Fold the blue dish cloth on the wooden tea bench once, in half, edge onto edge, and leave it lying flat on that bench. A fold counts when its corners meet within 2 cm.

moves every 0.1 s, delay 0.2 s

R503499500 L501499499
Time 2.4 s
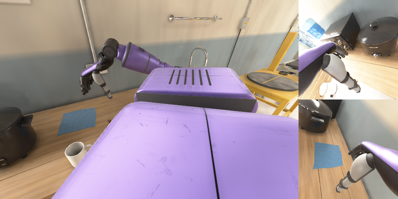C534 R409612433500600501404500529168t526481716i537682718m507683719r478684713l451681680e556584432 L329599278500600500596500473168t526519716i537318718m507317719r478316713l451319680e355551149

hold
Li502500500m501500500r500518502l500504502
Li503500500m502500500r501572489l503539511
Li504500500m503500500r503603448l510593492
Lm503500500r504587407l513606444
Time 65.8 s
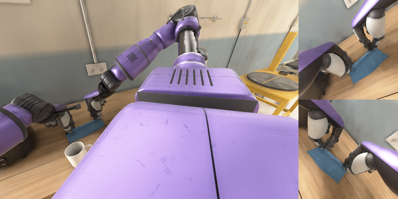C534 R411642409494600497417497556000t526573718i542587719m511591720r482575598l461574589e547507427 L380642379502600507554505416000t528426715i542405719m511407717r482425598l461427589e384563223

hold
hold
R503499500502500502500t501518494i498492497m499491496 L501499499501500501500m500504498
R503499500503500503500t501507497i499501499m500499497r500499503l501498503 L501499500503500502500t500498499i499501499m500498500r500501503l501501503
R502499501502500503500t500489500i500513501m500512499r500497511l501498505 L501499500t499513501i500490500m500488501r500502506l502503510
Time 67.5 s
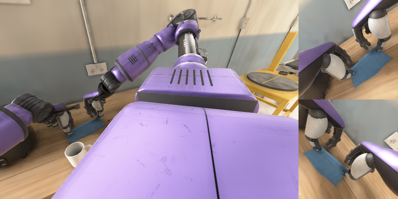C534 R408642412491600499417493556035t526551718i542612719m511613719r483571615l463568605e548511428 L378643382500600509554507416034t526449718i541388719m511388719r483430616l463431604e384563224

hold
hold
hold
R503491500t500492500i500509500m500508500 L502490499t500508500i500492500m500492500
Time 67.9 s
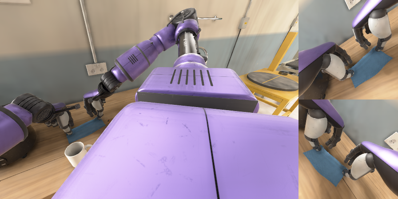C534 R409642412491600500417493555035t526551718i542612719m511613719r483571615l463568605e547510428 L378642382500600509554508416034t526449718i541388719m511388719r483430616l463432604e384563224

R503481501t500483500i500517500m500517500 L502481497t500516500i500483500m500484500
R503470502501498499500t500479500i500521500m500521500 L503470494499499500500t501521500i500478500m500478500
R505464504501497498500e488459483 L505465491498498500500e501483501
R506464507500496497500 L507464487497497500500e500480501
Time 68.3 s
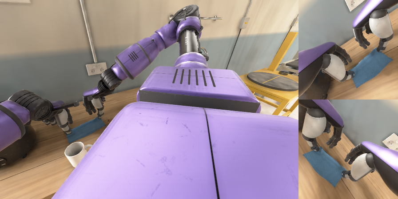C534 R409637412491600499417493555059t526540718i542625719m511625719r483571615l463568605e549507427 L378637381500600509554508416057t526460718i541376719m511376719r483430616l463432604e384561223

R508466509500495497500 L508465483496497500500e499482499
R509469510500495497500 L508469480495497500500t500501500e499484498
R509470513501495497500e482459473 L507470478495497499500e497484495
R510472514501496497500e489474482 L509471476496498499500
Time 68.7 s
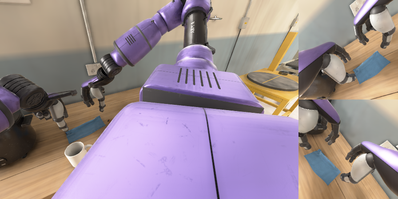C534 R411623415494600499413496549079t526529718i542635719m511635719r483571615l463568605e551487415 L380622375499600507558506419080t527471718i541365719m511364719r483430616l463432604e382551221

R510475514501497498500e499495496 L509473474496498499500
R510479514501497498500e504507505 L508477476495498499500
R510484514501498498500e498505505 L508481479495499499500
R508488510500499499500 L506487482495499499500
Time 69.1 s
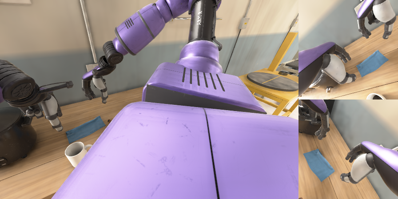C534 R415611421498600500410498543080t526529718i542635719m511635719r483571615l463568605e555475405 L383609364499600505562504422081t526471718i541365719m511364719r483430616l463432604e378542215

R506491507500499499500 L504490486
R504495504 L503495493
R502498502501500499500 L502499498
hold
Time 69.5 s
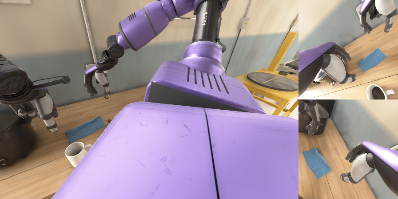C534 R417607425499600499409499540080t526529718i542635719m511635719r483571615l463568605e561476404 L385604357499600502563502423081t526471718i541365719m511364719r483430616l463432604e376537211

hold
hold
hold
hold
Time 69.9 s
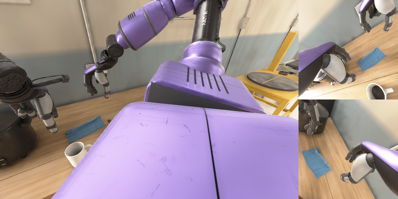C534 R418607425500600500409500540080t526529718i542635719m511635719r483571615l463568605e560475404 L385604357500600500563500422081t526471718i541365719m511364719r483430616l463432604e377537212

L502499500
R502499499
hold
hold
hold
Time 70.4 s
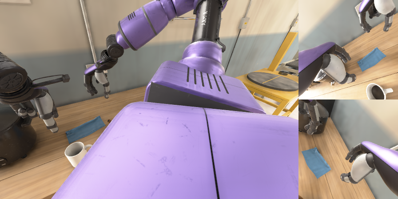C534 R418607425500600500409500541080t526529718i542635719m511635719r483571615l463568605e560475403 L386604357500600500563500422081t526471718i541365719m511364719r483430616l463432604e377536212

R501504491500501499500t500511500i500492500m500491500 L500505506t500491500i500508500m500508500
R500510482499502499500t500514500i500488500m500488500 L499513514499501499500t500487500i500512500m500512500
R499519473499503498500t500513500i500488500m500488500e464499510 L498524522498503498500t500488500i500512500m500512500
R499526468498504497500t500501500i500499500m500499500e460504514 L497531527498504498500t500499500i500501500m500501500
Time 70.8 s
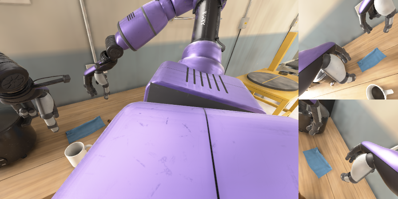C534 R417608423500600499409501542070t526534718i542630719m511630719r483571615l463568605e559475404 L385606359500600499563499422072t527467718i541369719m511369719r483430616l463432604e377537213

R499532469497506497500t500506499i499498500m500497499r500500497l500501497e458514522 L497536525499505498500t500493498i500504499m500503499r500499497l500499497
R500535475497506497500t500499500i500499500m500499500r500499500l501500500 L497538521500505498500t500501500i500501500m500501500r500499500l501500500
R500535483497505497500t500506499i500494499m500494499r500500498l501501498 L498537514501505498500t500493499i500505500m500505499r500500498l500500499
R501533490497504498500t500499500i500497500m500498500r500500502l500500501 L499534508501503499500t501488498i499507499m500507498r500500495l501499496
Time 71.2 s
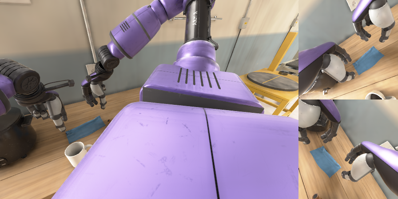C534 R417621410505600497413506549054t526544717i541624719m511623719r483571614l463569603e549475407 L384620369506600492556490418055t527458717i541377719m511376719r483430614l463431603e385546224

R501526495t500504500r500501500 L499527503503501501500t500499500i500501500m500501500r500500501l500500501e499521499
R502519498498500501500t500498501r500500502 L501520500503500502500t500495499i500503499m500503500r500500499l501500499
R502515500e481517513 L501515499t499507502i501497501m500498502r500500504l500500503
R501513501e481515511 L500514500l500500502
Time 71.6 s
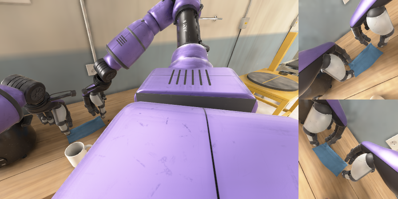C534 R417635406509599494416511554048t527546717i541620719m511620719r483571615l462569604e540485415 L383634372508599491552488415044t527452716i541382719m511381718r483430613l463431602e388555228

R499512502e481516511 L498513501i500498501
R499511502e481516511 L499511501
R500508501e482514509 L500509500
R501506501 L500506500
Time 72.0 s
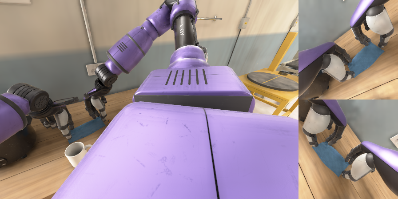C534 R416641406508599493416511553050t526544718i541620719m511620719r483570616l462569604e538490419 L382641373507599492552489415050t526456718i542380720m511380720r483430616l462431604e387559227

R502503501 L501504500
R502501500
L502500499
hold
